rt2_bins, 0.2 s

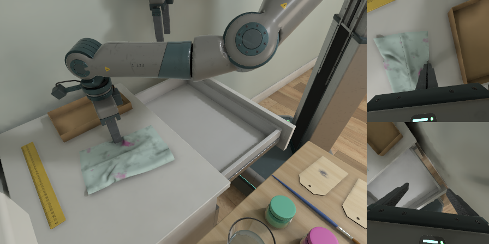R 599 64 910, 0 0 -100, 0 -100 0, 128. L 690 456 778, 1 -2 -100, 56 -83 2, 2. Camera 425 882 1268, 10 -71 -69, -99 -11 -4

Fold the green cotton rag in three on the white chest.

0 128 128 128 128 128 128 0 129 127 128 132 128 128 196
